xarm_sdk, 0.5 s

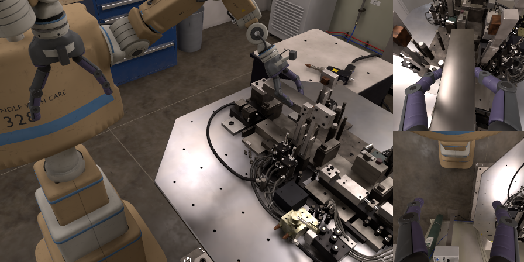R 282 41 388, 0 0 -100, 0 100 0, 126, tips 0 -74 146, 0 74 147. L 334 692 152, 70 18 -69, 25 -97 1, 54, tips 0 35 146, 0 -35 146. Camera 854 -59 792, -60 42 -68, 57 82 0
right.set_servo_cartesian([281.6, 41.3, 387.6, -179.9, -0.2, 180.0])
right.set_gripper_position(850)
right.move_thumb(0.0, -74.4, 146.1)
right.move_index(0.0, 73.6, 146.7)
left.set_servo_cartesian([334.3, 691.9, 151.7, 179.4, -46.2, 15.1])
left.set_gripper_position(362)
left.move_thumb(0.0, 35.4, 145.7)
left.move_index(0.0, -34.9, 146.4)

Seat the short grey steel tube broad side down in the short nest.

right.set_servo_cartesian([281.4, 41.2, 387.7, -179.9, -0.1, 180.0])
left.set_servo_cartesian([333.4, 689.8, 143.0, 189.4, -51.0, 1.7])
left.set_gripper_position(265)
left.move_thumb(0.0, 9.9, 138.4)
left.move_index(0.0, 2.6, 133.4)
